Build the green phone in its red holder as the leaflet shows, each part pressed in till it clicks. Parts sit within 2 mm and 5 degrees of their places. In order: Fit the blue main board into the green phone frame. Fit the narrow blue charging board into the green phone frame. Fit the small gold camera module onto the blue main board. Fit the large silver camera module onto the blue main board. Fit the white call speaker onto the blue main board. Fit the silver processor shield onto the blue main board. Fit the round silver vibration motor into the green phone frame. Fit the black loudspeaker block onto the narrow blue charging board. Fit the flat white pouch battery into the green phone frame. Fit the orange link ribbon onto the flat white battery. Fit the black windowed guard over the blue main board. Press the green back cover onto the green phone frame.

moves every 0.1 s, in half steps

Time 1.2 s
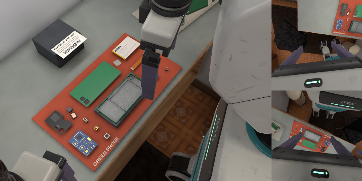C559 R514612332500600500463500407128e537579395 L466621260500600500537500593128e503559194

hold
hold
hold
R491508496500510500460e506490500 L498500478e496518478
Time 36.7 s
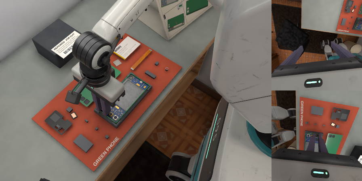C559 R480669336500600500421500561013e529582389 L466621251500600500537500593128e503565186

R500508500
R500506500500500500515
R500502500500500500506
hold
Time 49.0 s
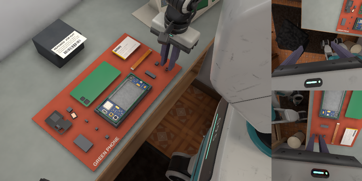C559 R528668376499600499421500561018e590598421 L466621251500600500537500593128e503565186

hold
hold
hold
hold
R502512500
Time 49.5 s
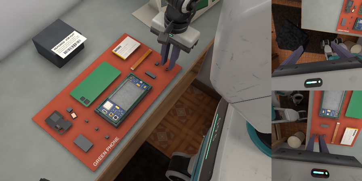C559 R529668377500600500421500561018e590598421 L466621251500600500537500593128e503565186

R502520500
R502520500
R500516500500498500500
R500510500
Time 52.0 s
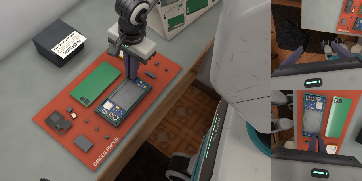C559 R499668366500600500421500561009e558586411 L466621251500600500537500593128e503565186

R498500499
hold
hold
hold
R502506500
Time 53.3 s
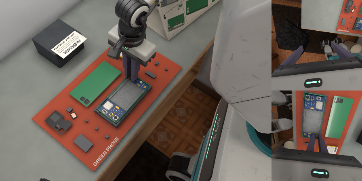C559 R499670366500600500421500561015e557586412 L466621251500600500537500593128e503565186

R503496487500500500485
hold
R501500496
R500506500
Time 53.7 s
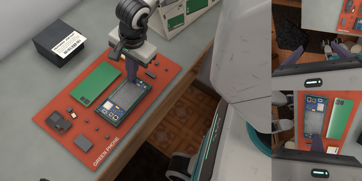C559 R500670364500600500421500561000e556586411 L466621251500600500537500593128e503565186

R500510500
R500510500
R500508500
hold
hold
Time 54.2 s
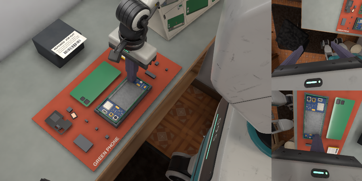C559 R500671364500600500421500561000e556586411 L466621251500600500537500593128e503565186

R500492500
R500478500500498498500
R493472496500492500500
R482478488500486500524
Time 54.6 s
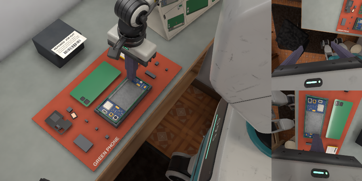C559 R499667364500600500419500559000e556585411 L466621251500600500537500593128e503565186

R470490479500476500500e468488479
R460500471500466500500
R457502470500462500500
R457502470500462500500
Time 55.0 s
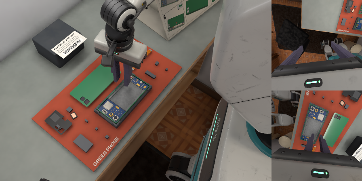C559 R491666358501600500408500539024e548584406 L466621251500600500537500593128e503565186

R457504468500462500500
R455504468500464500500
R455502470499464502500
R457502470499462502500
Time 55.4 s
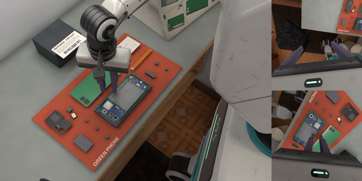C559 R483667352501600500401501515024e538586399 L466621251500600500537500593128e503565186

R457504470500462502500
R455504468500464500500
R455502468500464500500e464506464
R455502470500462502500
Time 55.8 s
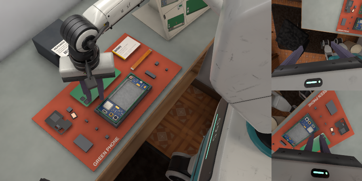C559 R472667345501600500401501483024e529588392 L466621251500600500537500593128e503565186

R457504470500462502500
R457504470500464500500
R455502470500464502500
R457502470499464502500
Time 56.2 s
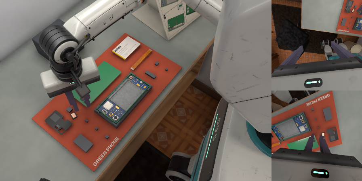C559 R464668339501600500409501459024e521592383 L466621251500600500537500593128e503565186

R470502479500474502500
R480502487500484500500
R488500493500490500500
R492502494500494502500
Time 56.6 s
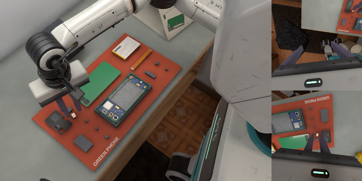C559 R457668334501600500418501443024e518594378 L466621251500600500537500593128e503565186

hold
hold
hold
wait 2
R500498500500500500476
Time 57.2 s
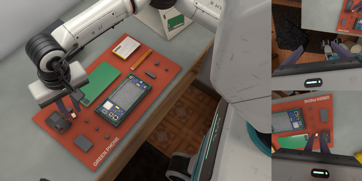C559 R457669334500600501418500442024e517594377 L466621251500600500537500593128e503565186

hold
R500500500
hold
hold
hold
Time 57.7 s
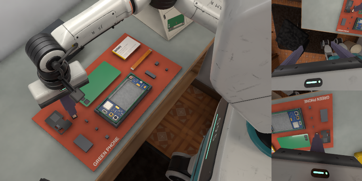C559 R457668334500600501418500442000e517594377 L466621251500600500537500593128e503565186

R500506500
R501518498498500499500
R501524498
R502522500
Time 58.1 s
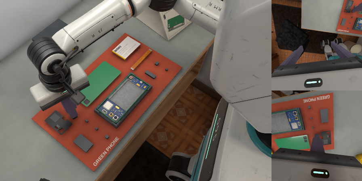C559 R457672334501600500418500442000e517596378 L466622251500600500537500593128e503565186

R502516500
R500512500
hold
R500504500
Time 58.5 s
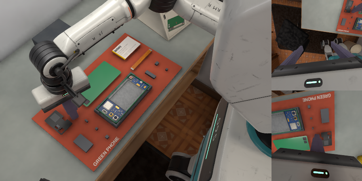C559 R457674334501600500418500442000e517597378 L466621251500600500537500593128e503565186

R502502501
R507502502
R509502504
R510502506500498500500
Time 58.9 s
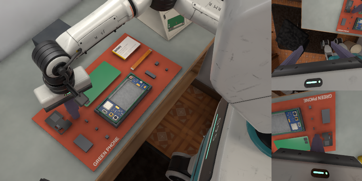C559 R458674334500600500418500442000e517597379 L466621251500600500537500593128e503565186

R509502504
R507502504
R505498503
R502494501
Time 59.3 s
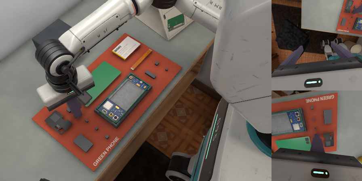C559 R460674335500600500419500441000e518596381 L466622251500600500537500593128e503565186

R500488500
R499480502
R497482503500500500524
hold
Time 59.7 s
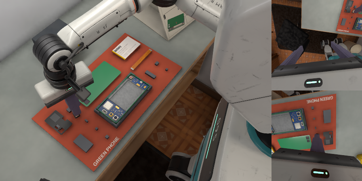C559 R459671335500600500419500441000e519595381 L466621251500600500537500593128e503565186

hold
hold
hold
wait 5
R498504499500502500500
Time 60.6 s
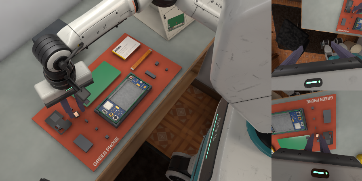C559 R459671335500600500419500441024e519595381 L466621251500600500537500593128e503565186

R496510499500504500500
R496516499
R498518500
R500514500
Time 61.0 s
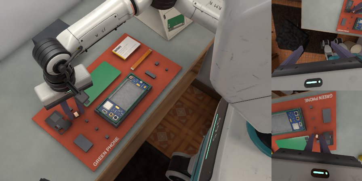C559 R459674335500600500418500443024e518596380 L466621251500600500537500593128e503565186

hold
hold
R500500500500500500486
hold
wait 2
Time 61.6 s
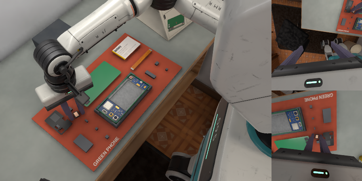C559 R459675335500600500418500443021e518597380 L466621251500600500537500593128e503565186

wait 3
R500500500500500500494
hold
hold
R500478500
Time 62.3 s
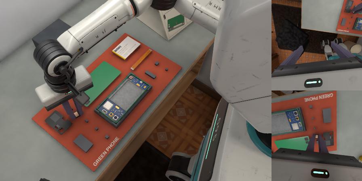C559 R459675335500600500418500443015e518597380 L466621251500600500537500593128e503565186

R502458501500502500500e508472498
R510456506500508500500
R521466509500514500500
R535482514500524500500
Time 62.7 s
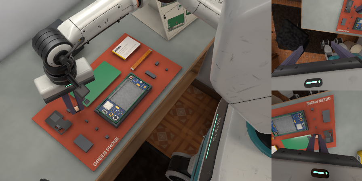C559 R461666336500600500415500448015e521591382 L466622251500600500537500593128e503565186

R546494519500532500500
R551500522500536498500
R552504524500538498500
R554504523500538498500
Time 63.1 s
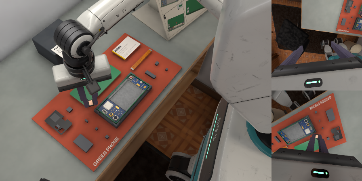C559 R472666341500600500404500472015e528588390 L466621251500600500537500593128e503565186

R554504523500536498500
R554502523500536500500
R554504523500538500500
R551502522500538498500e540484527
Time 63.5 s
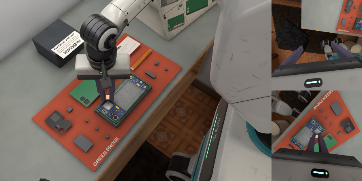C559 R483667346499600500400499500015e537586398 L466621251500600500537500593128e503565186

R551504522500536498500
R554502523500536498500
R554502523500538498500
R554504523500538498500
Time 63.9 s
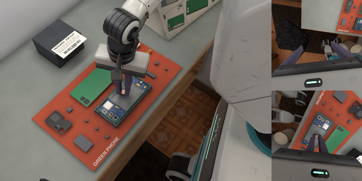C559 R495667351499600499404500528015e546584404 L466621251500600500537500593128e503565186

R554504523502536500500
R553504521502536500500
R549502521500534498500
R537502517500526498500
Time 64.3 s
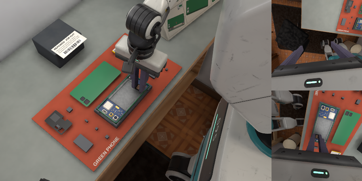C559 R506668356499600500415500553015e556584410 L466621251500600500537500593128e503565186

R523502511500516498500
R514502507502510500500
R509500504502506500500
hold
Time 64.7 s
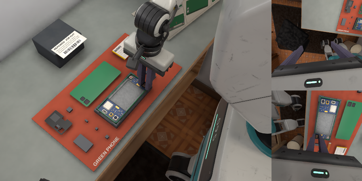C559 R510668358500600500421500561015e560584412 L466622251500600500537500593128e503565186

hold
hold
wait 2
R498506500e500496498
R498510500
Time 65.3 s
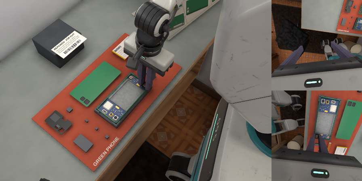C559 R510668358500600500421500561015e560584411 L466621251500600500537500593128e503565186

R500508500
R500506498498502500514
R500502498498502500506
R500500500500500500500
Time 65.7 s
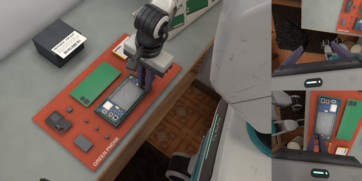C559 R510670358500600499421500562015e560584411 L466621251500600500537500593128e503565186

hold
hold
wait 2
R500498500
R500496500500500500479
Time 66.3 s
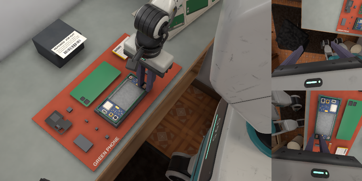C559 R510670358500600500421500561021e559584411 L466621251500600500537500593128e503565186

hold
hold
hold
hold
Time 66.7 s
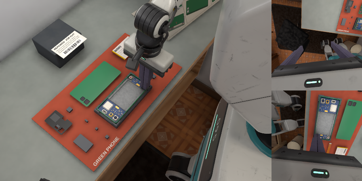C559 R510670358500600500421500561000e560584411 L466621251500600500537500593128e503565186

hold
R498500500
R494502500
R489504499
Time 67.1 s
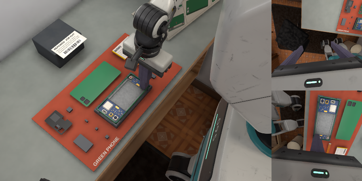C559 R509670358500600500421500561000e559584411 L466621251500600500537500593128e503565186

R492506500
R496510501
hold
hold
hold
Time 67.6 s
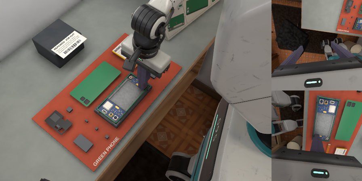C559 R508670358500600500421500561000e558584411 L466621251500600500537500593128e503565186

R500494500
R499480502
R494476518500502500500
R487480538500502500540
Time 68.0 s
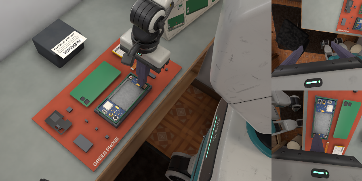C559 R507667360500600500421500562000e560584411 L466622251500600500537500593128e503566186

R478492566500500500540
R471502586500498500540e527518518
R469508595500500500540e524518514
R469508597502500500540e518518512
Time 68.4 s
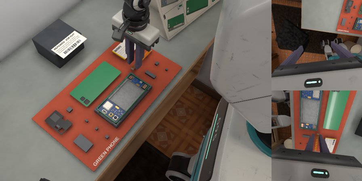C559 R501667379500600499421501562032e565587415 L466622251500600500537500593128e503565186

R469508595502500500540e511518510
R471508588500500500526
R478506568
R484502543502500501500
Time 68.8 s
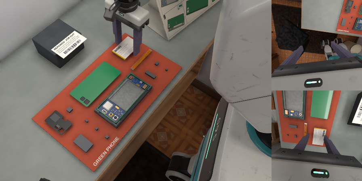C559 R495669396501600498421501562066e567591417 L466621251500600500537500593128e503565186

R489500523
R495500512
hold
hold
hold
